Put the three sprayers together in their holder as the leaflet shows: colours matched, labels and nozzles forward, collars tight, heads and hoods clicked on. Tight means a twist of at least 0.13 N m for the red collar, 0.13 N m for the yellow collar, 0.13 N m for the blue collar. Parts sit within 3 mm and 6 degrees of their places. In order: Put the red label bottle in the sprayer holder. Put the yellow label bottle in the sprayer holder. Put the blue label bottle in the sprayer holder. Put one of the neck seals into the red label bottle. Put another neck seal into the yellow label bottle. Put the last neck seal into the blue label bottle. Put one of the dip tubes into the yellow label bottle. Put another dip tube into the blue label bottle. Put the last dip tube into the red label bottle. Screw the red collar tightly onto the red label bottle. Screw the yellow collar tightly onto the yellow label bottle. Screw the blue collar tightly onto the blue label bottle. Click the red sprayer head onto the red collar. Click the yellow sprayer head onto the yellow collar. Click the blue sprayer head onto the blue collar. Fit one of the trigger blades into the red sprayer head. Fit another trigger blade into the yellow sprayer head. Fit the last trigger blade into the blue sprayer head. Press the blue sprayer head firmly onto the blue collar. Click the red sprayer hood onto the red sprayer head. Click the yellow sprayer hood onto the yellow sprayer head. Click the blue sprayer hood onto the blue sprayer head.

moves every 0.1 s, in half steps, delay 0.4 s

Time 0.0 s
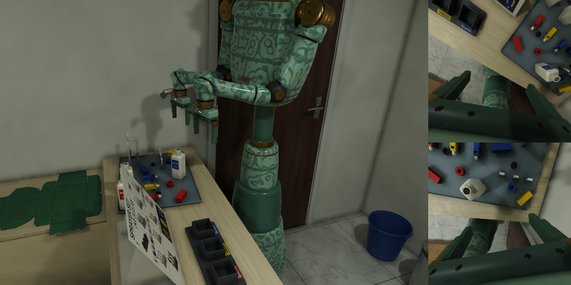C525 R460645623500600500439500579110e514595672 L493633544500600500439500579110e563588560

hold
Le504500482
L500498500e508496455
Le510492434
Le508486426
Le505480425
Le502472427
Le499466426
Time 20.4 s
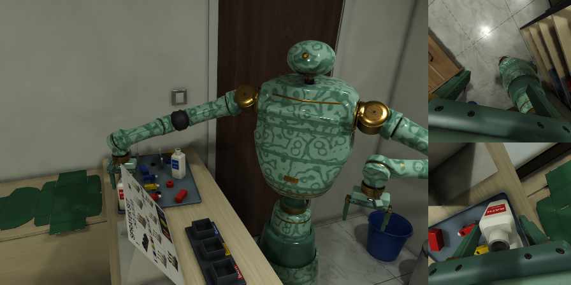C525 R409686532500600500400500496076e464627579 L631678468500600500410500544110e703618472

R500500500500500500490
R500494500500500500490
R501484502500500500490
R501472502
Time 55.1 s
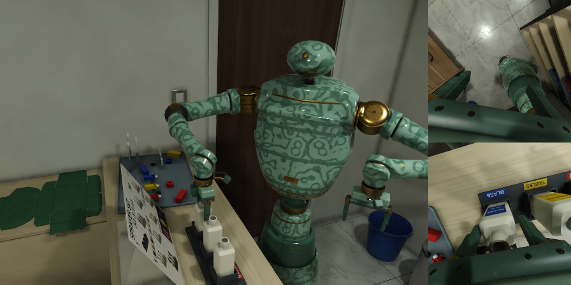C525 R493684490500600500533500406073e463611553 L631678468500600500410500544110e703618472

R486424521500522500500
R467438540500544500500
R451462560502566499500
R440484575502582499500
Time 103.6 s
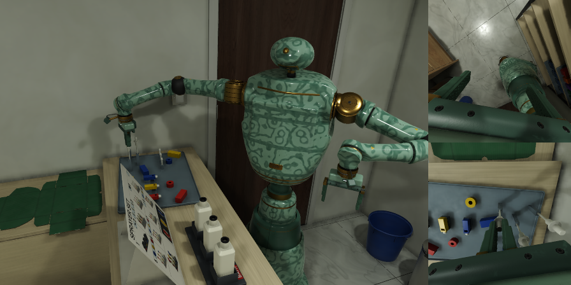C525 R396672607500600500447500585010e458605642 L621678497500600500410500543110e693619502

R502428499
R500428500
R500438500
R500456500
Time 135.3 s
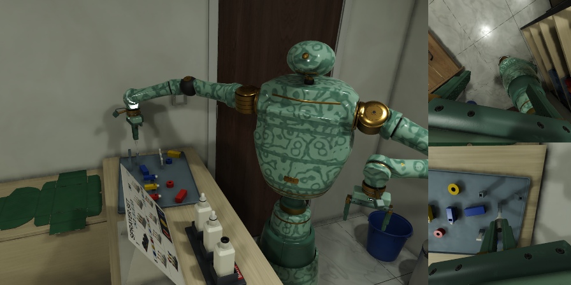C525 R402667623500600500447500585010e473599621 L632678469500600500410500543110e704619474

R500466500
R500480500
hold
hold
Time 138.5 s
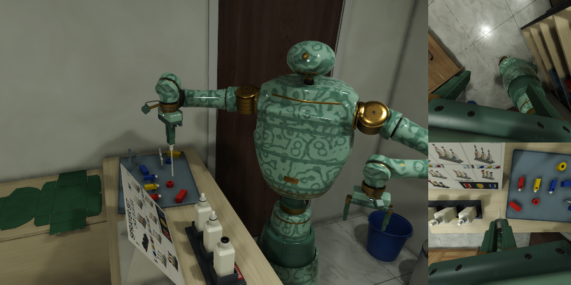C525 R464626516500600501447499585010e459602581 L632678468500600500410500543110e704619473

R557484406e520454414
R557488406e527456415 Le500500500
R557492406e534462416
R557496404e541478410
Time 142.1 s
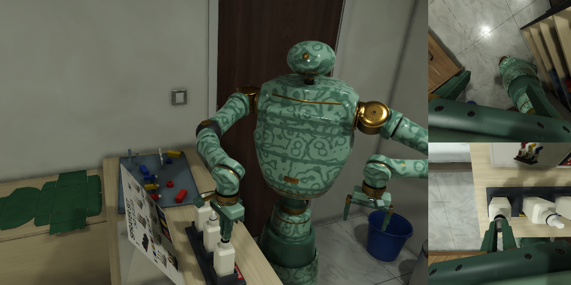C525 R511666438500600500447500585010e497612509 L632678468500600500410500543110e704619474

R498502501
R496506502500500500518
hold
hold
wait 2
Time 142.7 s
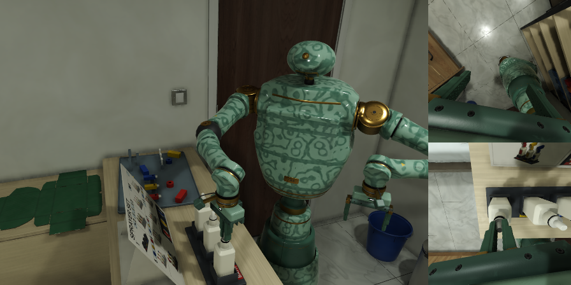C525 R511668438500600500447500585010e497613509 L632678468500600500410500543110e704619474

hold
R500482500
R500462504
R495444516
R485440535500500500524
R472456562
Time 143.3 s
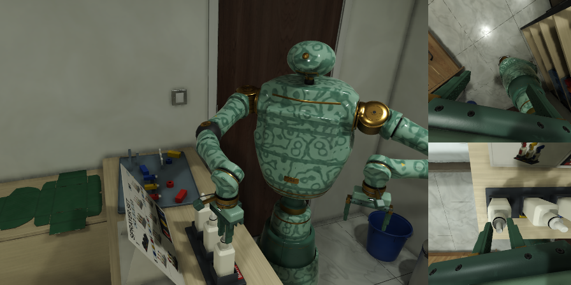C525 R511668438500600500447500585028e497612509 L632678468500600500410500543110e704619474

R462482586502498499500
R457496598
R453500602502498499500
R451502608
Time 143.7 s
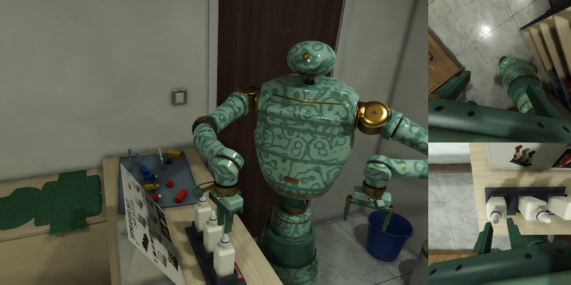C525 R508656445500600499447500585052e488607515 L632678468500600500410500543110e704619474

R450502610502498499500
R452502610
R454500609504498498500
R454504609504496500500
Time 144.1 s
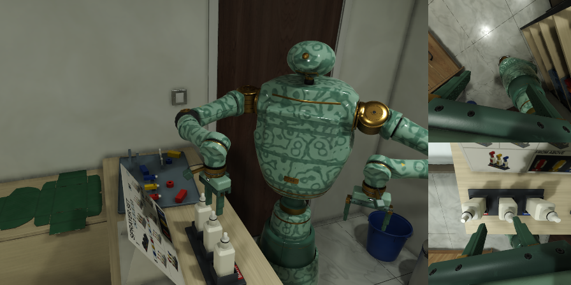C525 R500656463500600499446501584052e471607533 L632678468500600500410500543110e704619474

R452508610503492501500
R453514611502486499500
R454520609502482499500
R456530605502476499500
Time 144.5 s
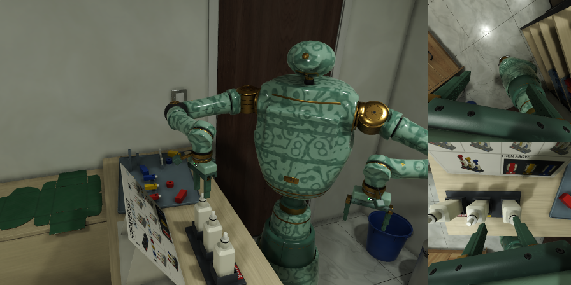C525 R489656485500600499445501583052e461607555 L632678468500600500410500543110e704619474

R458540604503468501500
R461546596503464501500
R463548588502462499500
R465548582502462499500
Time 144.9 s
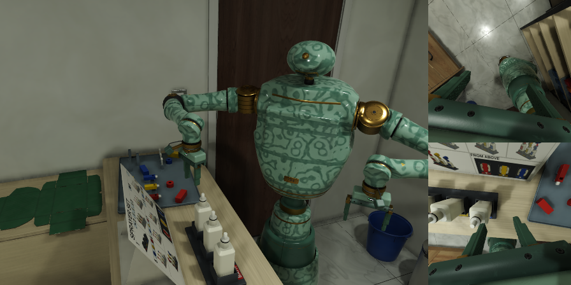C525 R480659508500600499436501577052e459606581 L632678469500600500410500543110e704619474

R466550584500460500500
R464548585500460500500
R462544586500460500500
R462544582501462502500
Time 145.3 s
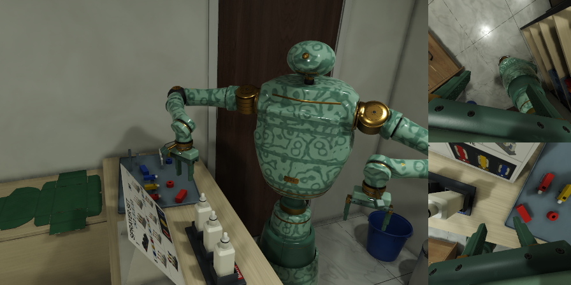C525 R471669527500600500418500557052e463603600 L632678469500600500410500543110e704619474

R462546582501462502500
R463546583500460500500
R465544582500460500500
R467542579500462500500
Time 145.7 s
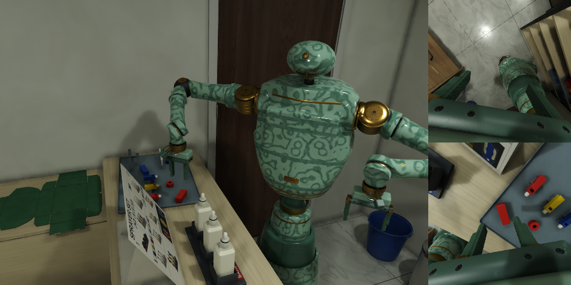C525 R463679545500600500405500532052e469597613 L632678469500600500410500543110e704619474

R469540573500466500500
R476540556501474502500
R484540538501482502500
R493534517
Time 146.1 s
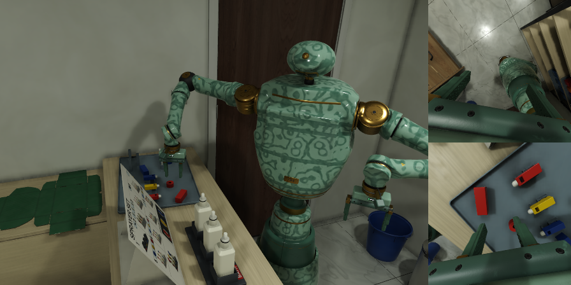C525 R455690564500600500400500500052e473592620 L632678469500600500410500543110e704619474

R498524505
R500512500
hold
R500500500
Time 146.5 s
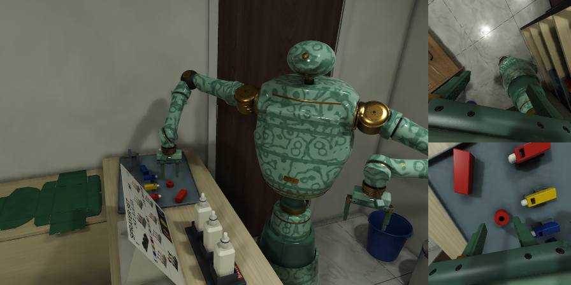C525 R451698573500600501401500486052e473593620 L632678469500600500410500543110e704619474

hold
R500502500
R499510498
R496522497
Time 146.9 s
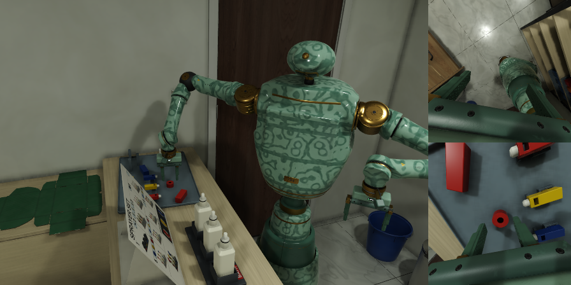C525 R451700573500600501401500486052e472594619 L632678469500600500410500543110e704619474

R497530499
R498530501
R498524501
R500514500
hold
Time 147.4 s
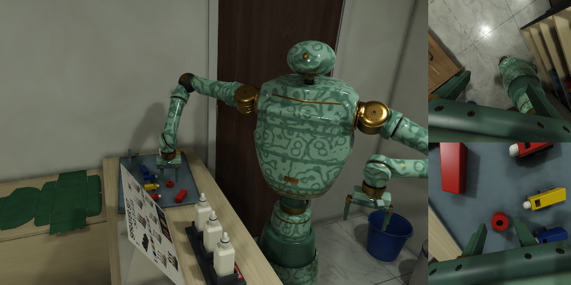C525 R450705572500600501401500487052e471596616 L632678468500600500410500543110e704619474

hold
hold
R500500500500500500460
R500500500500500500460
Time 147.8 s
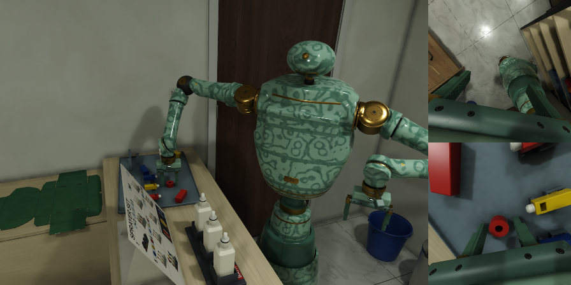C525 R450708572500600501401500486052e469597615 L632678468500600500410500543110e704619474

R502500499500500500460
hold
hold
hold
R500486500
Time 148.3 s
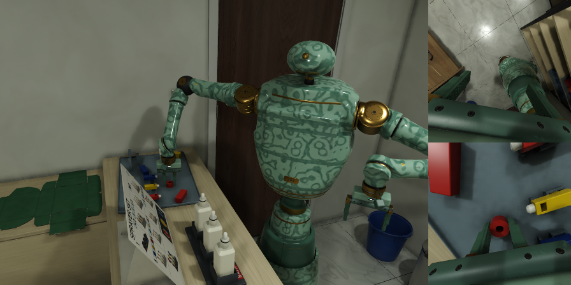C525 R450708572500600501401500486033e469597615 L632678468500600500410500543110e704619474

R500474500
R500464500e514488522
R500464500
R499472498
R500482500
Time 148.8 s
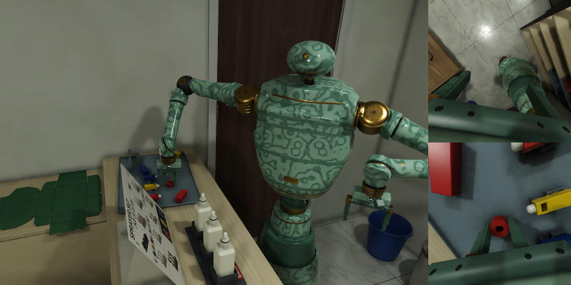C525 R450706572500600501401500486033e470596616 L632678468500600500410500543110e704619474

hold
hold
R500500500
hold
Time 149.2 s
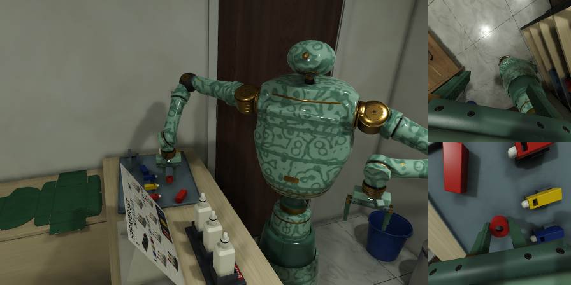C525 R450700572500600501401500486033e472594619 L632678469500600500410500543110e704619474

R501498497500498500500
R506490486500486500500
R514482470500472500500
R524466447500452500500
R534454428500434500500
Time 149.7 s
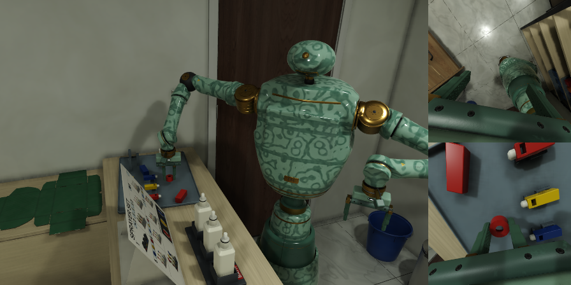C525 R450699572500600501401500486033e472594619 L632678468500600500410500543110e704619474

R539448416500424500500
R541446410500416500500
R539444411499416498500
R539444411499416498500
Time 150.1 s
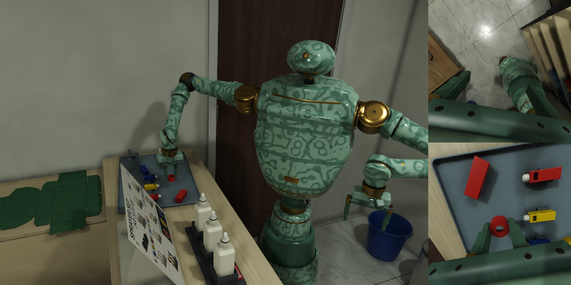C525 R455693562500600500411500455033e471594617 L632678469500600500410500543110e704619474

R540444413500418500500
R541444415500416500500
R540444413500416500500
R541446410500416500500
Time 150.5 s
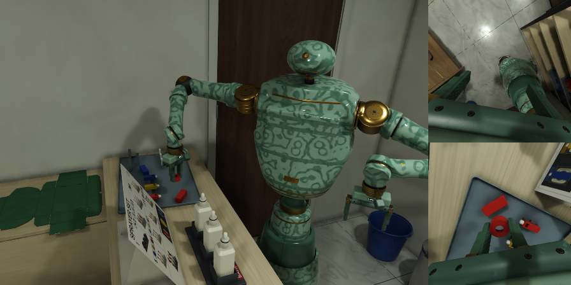C525 R465680540500600500460500408033e467598610 L632678469500600500410500543110e704619474

R539446411500418500500
R540448413500422500500e482514407
R541452410500428500500
R540458409500436500500
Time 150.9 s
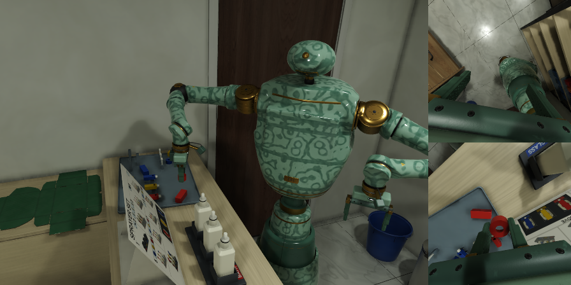C525 R472669524499600500513500401033e462605596 L632678469500600500410500543110e704619474

R542466405499448498500
R544474404499460498500
R544480404498472501500
R543488402498482501500
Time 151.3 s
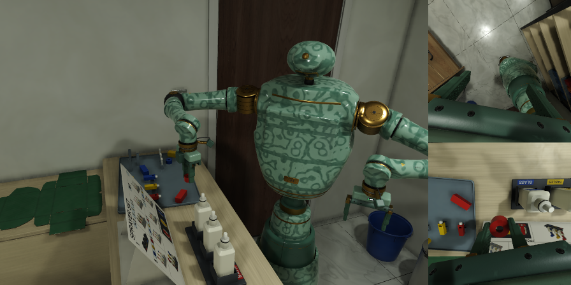C525 R481659505500600500563501422033e459607574 L632678469500600500410500543110e704619474

R541494403498490501500
R540496401
R544500400
R545502397
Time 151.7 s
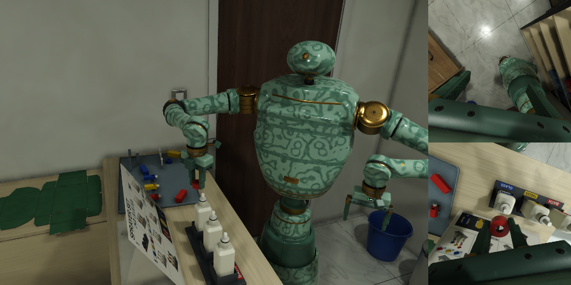C525 R490655485500600501579500439033e463608551 L632678468500600500410500543110e704619474

R548502395
R549502397
R543502407
R536504419
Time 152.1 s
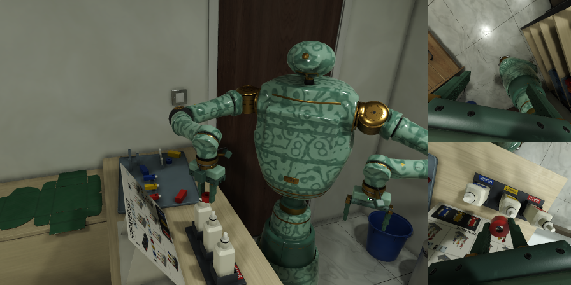C525 R499654464500600501580501440033e473608530 L632678468500600500410500543110e704619474

R525514441
R517526459
R507536478
R500542491
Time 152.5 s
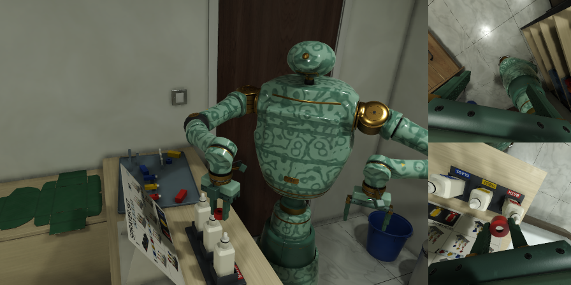C525 R509655444500600501580501440033e490608513 L632678468500600500410500543110e704619473

R497536499
R500524500
R500512500
hold
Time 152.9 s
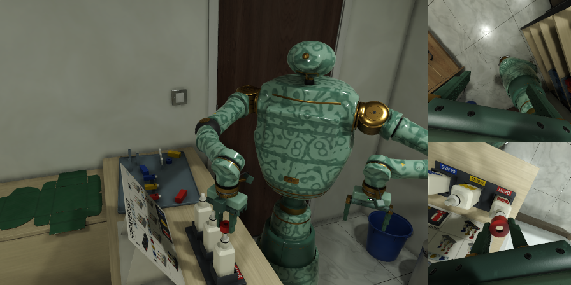C525 R511661438500600500580500440033e497611509 L632678468500600500410500543110e704619474

hold
hold
R498506501
R500514500
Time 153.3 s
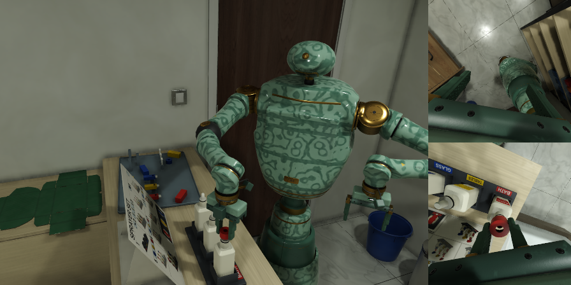C525 R511665438500600500580500440033e497613509 L632678468500600500410500543110e704619474

R500516500
R500512500500496500500
R500508500500476500500
R500504500500454500500
R498502501500444500500
